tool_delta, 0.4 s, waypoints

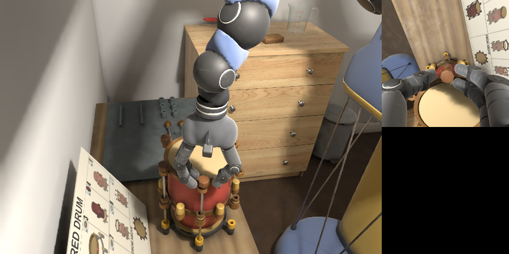R 47 506 511, -1 100 0, -99 -1 16, 32, tips 0 -28 176, 15 26 178, -15 26 177. Base. Camera 782, 2 58 81, 100 -3 0

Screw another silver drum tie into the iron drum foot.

R498500500500500456499t500500500i500500500m500500500 B500500500
